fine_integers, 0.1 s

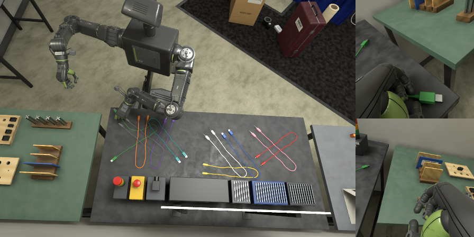R 361 -349 230, 4 38 -92, 100 -7 1, 4, tips 17 33 106, 18 61 108, 6 44 74, -10 40 66, -21 39 59. L 368 -128 -1, -2 -38 -93, -100 7 0, 5, tips 18 -33 106, 18 -61 108, 7 -44 74, -10 -41 66, -22 -40 59. Base. Camera 812 357 1258, -39 -7 -92, -30 95 6
36095,-34863,23006,-20823,-19503,-4217,394,1718,3327,10639,1807,6086,10790,631,4355,7411,-985,4010,6597,-2146,3924,5941,36834,-12787,-53,19348,-20723,3821,485,1760,-3258,10643,1792,-6132,10792,650,-4355,7403,-998,-4065,6579,-2174,-3951,5886,0,0,0

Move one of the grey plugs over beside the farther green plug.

36105,-34847,23014,-20824,-19506,-4223,397,1719,3320,10640,1795,6102,10797,622,4357,7399,-992,4026,6548,-2128,3923,5949,36945,-12659,2038,19255,-20800,3782,483,1782,-3245,10678,1788,-6183,10797,647,-4366,7430,-1008,-4057,6497,-2154,-3954,5902,1,16,0
